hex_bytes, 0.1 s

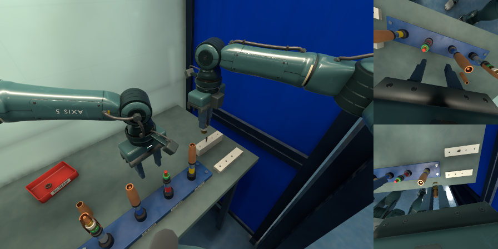R 56 332 409, 0 100 0, 67 0 74, 13. L -106 402 293, 0 100 1, -70 1 -72, 46. Base. Camera 596, 0 64 77, 100 0 0

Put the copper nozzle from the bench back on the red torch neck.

8316E482B7F37F574DF1A75A8EE83A809800788944800800800
